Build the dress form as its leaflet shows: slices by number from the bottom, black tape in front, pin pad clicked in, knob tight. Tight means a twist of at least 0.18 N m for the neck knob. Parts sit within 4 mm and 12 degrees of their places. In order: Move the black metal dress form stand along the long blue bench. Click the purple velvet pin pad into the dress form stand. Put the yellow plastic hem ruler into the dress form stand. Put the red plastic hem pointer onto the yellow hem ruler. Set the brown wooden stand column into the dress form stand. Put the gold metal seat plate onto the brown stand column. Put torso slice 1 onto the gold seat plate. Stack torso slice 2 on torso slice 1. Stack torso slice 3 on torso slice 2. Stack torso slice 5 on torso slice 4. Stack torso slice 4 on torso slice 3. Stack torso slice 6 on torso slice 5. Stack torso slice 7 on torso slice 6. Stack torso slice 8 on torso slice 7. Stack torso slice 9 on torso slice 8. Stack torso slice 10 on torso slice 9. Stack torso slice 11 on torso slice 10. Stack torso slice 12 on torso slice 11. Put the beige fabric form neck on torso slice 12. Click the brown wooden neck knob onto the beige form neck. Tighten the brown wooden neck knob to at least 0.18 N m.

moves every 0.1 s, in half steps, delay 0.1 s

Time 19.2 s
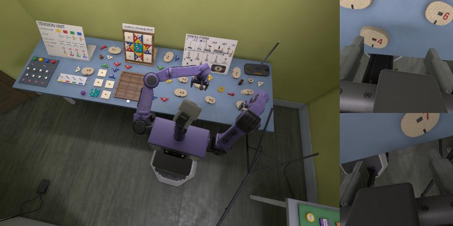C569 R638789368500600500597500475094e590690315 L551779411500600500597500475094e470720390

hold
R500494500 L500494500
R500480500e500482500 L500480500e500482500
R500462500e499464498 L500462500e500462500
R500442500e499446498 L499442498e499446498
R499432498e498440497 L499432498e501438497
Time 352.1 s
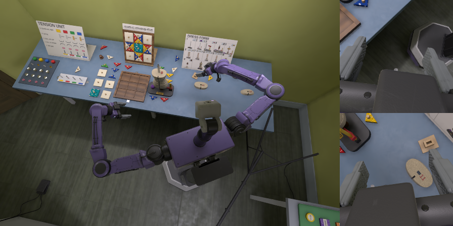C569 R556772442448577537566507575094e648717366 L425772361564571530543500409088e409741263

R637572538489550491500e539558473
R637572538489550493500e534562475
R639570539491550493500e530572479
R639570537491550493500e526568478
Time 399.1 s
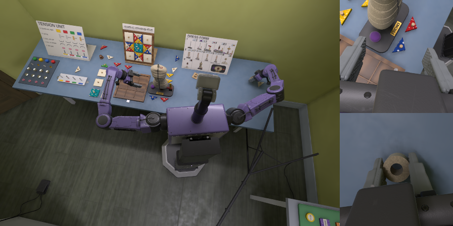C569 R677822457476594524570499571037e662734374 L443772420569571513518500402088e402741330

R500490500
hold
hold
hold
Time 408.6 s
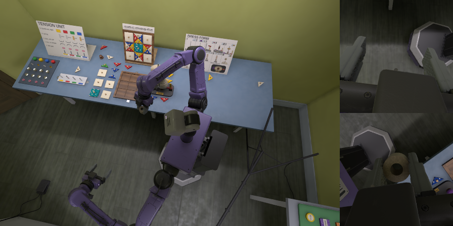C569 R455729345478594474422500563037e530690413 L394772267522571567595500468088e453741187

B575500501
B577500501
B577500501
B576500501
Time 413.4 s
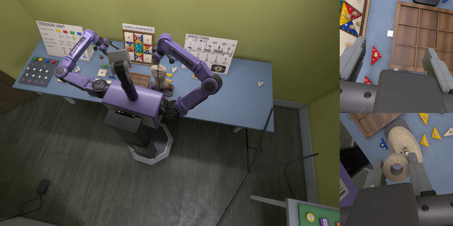C569 R478729431472594519555500584037e553690363 L395772484569571484478500403088e321741417

R498500500 B503500466
B502500472
B502500479
R498500500 L498500500 B501500486
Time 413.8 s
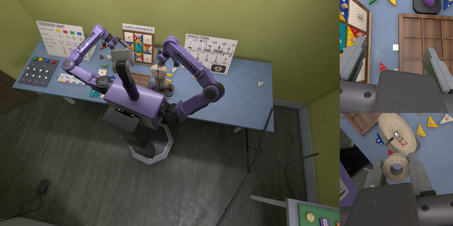C569 R486729428474594522563500578037e554690352 L408772489567571478468500405088e328741430

R498498500500498500500 L496500500 B500500493
hold
hold
hold
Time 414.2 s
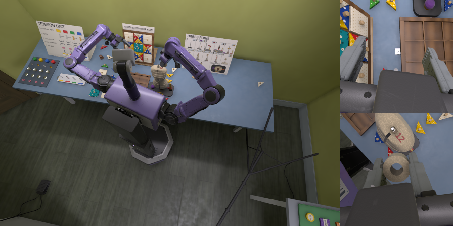C569 R488729427474594522565500576037e554690350 L412772490566571476465500406088e330741433

hold
L502500500
hold
hold
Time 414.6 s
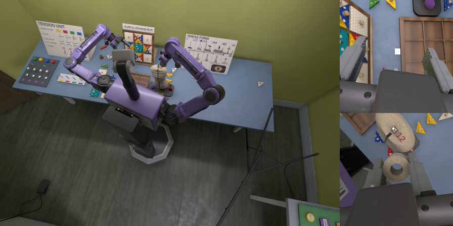C569 R488729427474594522564500577037e554690350 L412772490566571476465500406088e330741432

R486508511
R473516525
R458524536
R452526542
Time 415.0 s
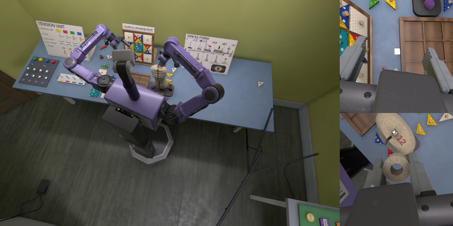C569 R486730429474594522564500577037e553689351 L412772489566571476466500406088e330741432

R452528542
R456524540
R471518527
R483510515
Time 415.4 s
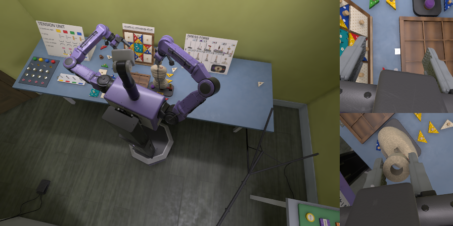C569 R478734435474594522564500577037e548686359 L411772490566571476466500406088e330741432

hold
hold
hold
R500514500500498500500
R500526502
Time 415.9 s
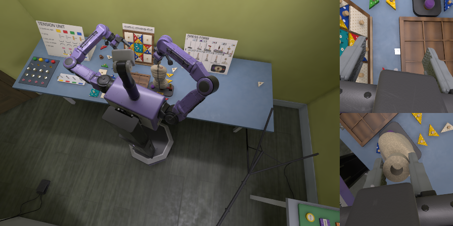C569 R477735436474594522564500577037e546686361 L412772490566571476466500406088e330741432

R500536500
R500536500
R500534498e510510508
R500532498
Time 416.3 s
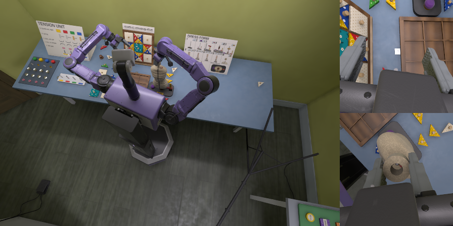C569 R477739436474594522564500577037e547687362 L412772490566571476466500406088e330741432

R500530498
R500530500
R500522500
hold
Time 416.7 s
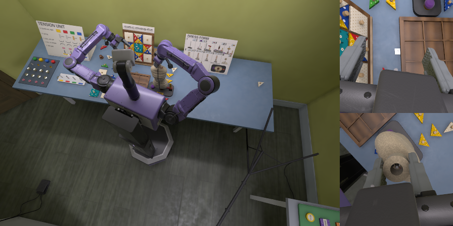C569 R477744436474594522564500577037e548688363 L412772490566571476466500406088e330741432

hold
hold
hold
R500506500
R500512500
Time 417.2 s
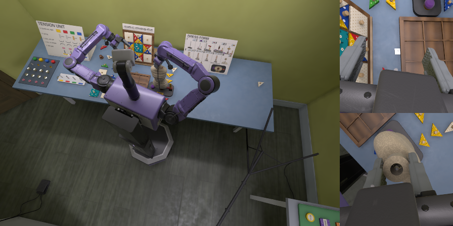C569 R477746436474594522564500577037e548688363 L412772490566571476466500406088e330741432

R500518500
R500518500
hold
R500508500
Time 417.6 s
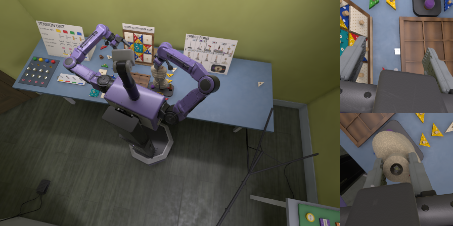C569 R477748436474594522564500577037e549689363 L412772490566571476466500406088e330741432

hold
hold
hold
R500500500500500500520
hold
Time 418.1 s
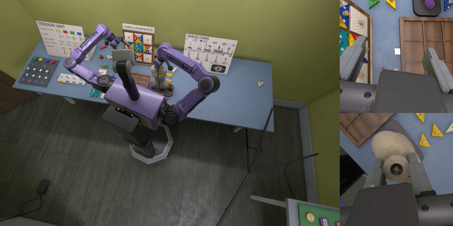C569 R477749436474594522564500577037e549689364 L412772490566571476466500406088e330741432

hold
hold
R502494498 L496502502500500502463
R506466492 L474514511500494508500
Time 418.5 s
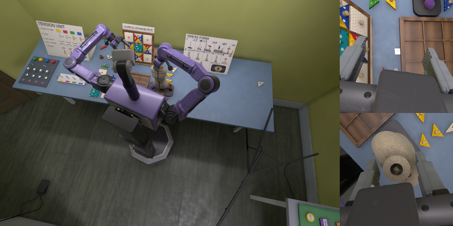C569 R477749436474594522564500577057e549689364 L412772490566571476466500406088e330741432

R517436487 L445530522501488516500
R543426480 L412546534501482524500
R569442473e538520446 L390558543503478530500
R599480468e559542438 L378566549503476534500
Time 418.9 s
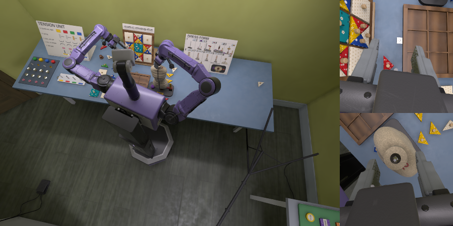C569 R480741434474594522564500577057e549688360 L403777493562576480471498404051e330741431

R621520467e573560435 L374568551502474536500
R635546468 L374570551502472538500
R639560468 L372568551502472538500
R639562468 L370568549502472538500
